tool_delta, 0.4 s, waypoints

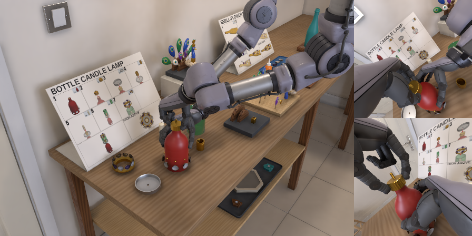R -3 652 859, -15 51 -85, -99 -1 17, 73, tips 15 5 125, 25 93 126, 5 93 125, -15 90 122, -37 90 109. L -4 570 856, 0 100 0, 76 0 -65, 31, tips 15 -24 124, 23 -70 125, 5 -70 125, -11 -40 66, -27 -37 59. Base. Camera 742, 0 54 84, 100 1 0

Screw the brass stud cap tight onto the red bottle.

R500501499501500500486t502528497i501486501m500488499r498496500l500500500 L500500500500500528482t503474491i499509498m500511496r500500497l500500497 B500500500
